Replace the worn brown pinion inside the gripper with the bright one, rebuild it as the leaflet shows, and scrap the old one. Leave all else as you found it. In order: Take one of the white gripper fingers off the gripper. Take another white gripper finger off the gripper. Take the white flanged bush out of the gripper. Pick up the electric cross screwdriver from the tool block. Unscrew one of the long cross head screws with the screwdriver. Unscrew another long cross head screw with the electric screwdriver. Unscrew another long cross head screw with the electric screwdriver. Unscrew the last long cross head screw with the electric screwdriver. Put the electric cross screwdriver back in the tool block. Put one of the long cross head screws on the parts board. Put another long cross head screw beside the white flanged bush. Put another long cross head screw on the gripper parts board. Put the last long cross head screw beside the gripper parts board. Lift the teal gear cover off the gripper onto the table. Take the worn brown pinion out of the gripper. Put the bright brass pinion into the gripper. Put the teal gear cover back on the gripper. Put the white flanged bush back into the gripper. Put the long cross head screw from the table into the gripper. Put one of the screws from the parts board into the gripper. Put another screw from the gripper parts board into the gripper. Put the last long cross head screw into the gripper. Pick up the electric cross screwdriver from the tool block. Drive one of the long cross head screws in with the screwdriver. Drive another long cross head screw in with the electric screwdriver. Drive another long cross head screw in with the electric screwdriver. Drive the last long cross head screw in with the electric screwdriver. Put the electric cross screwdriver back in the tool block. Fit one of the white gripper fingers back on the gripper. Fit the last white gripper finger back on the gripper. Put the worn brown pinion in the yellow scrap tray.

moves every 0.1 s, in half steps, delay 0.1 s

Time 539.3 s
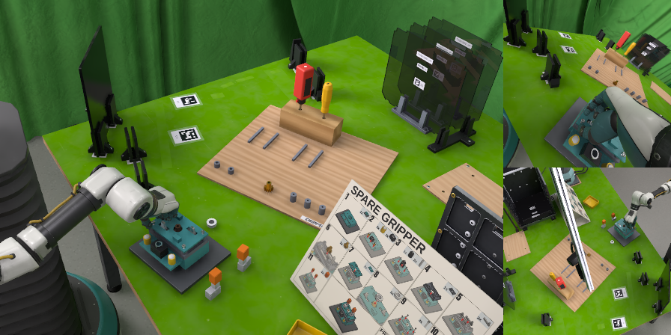C541 R447744482488598513551495586011t515528624i515565626m506544575r490540566l479539560e377703408

R500502502
hold
R500498502
hold
Ri499501500
hold
Ri499502500
hold
Rt500502500i499500500
Rt500505500i500496500
Rt500505500
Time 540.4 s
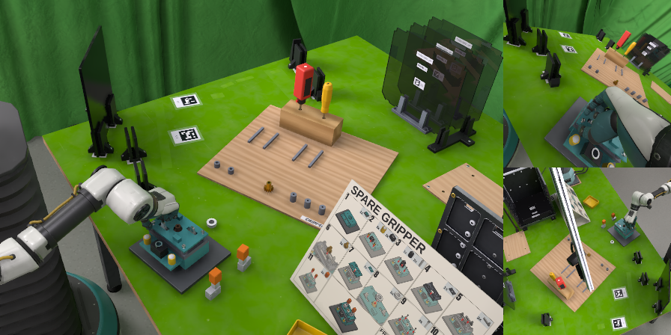C541 R447744482488598513551495586011t515529624i515565625m506544575r490540566l479539560e377704408

Rt501505500i501494500
Rt500505500i500494500
Ri501494500
Rt500501500i501494500
Rt500499500i501494500
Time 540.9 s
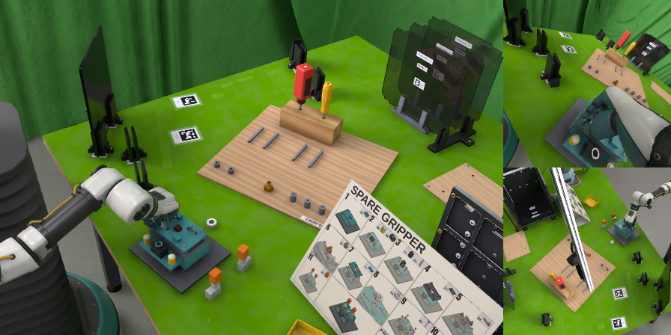C541 R447744482488598513551495586001t515535625i516557626m506544574r490540566l479539560e377704408

R500498502t500503499i500497499
Rt501508498i501494497m500500498r500500499l500500499
Ri501493497m500500497r500500497l500500497
Rt500506498i501495497m500500497
Ri501496498m500500497r500500497l501500497
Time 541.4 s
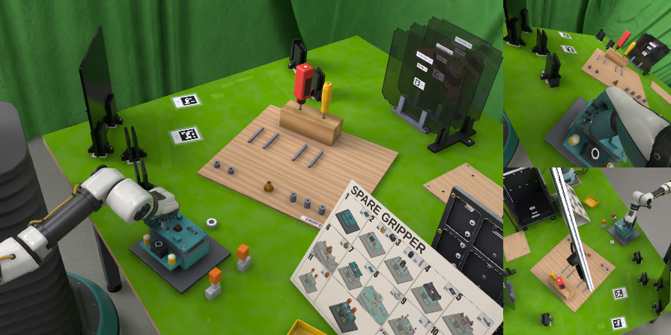C541 R447744482488598513551495586000t515536625i516556626m506544572r490540564l479539558e377704408

Rt500505499m500500497r500501498l501501498
Rt500504499m500500497
Rr499501499l500501499
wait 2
R499494504
R499492504
R500488502
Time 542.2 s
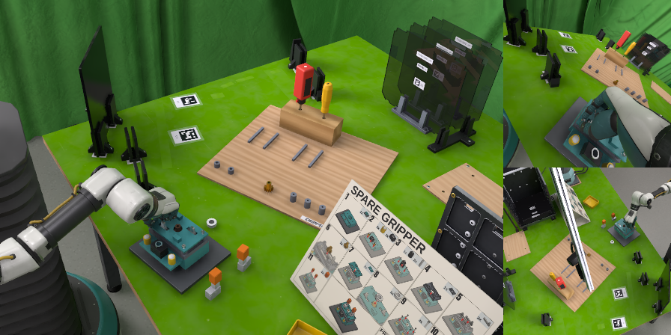C541 R447744482488598513551495586000t515535625i516556625m506544568r490541561l479540555e377704408

R500484502
R500484502t501505499
R499484504
R499484504
R500502502t500502501i500499501m500500506r500499505l500499505
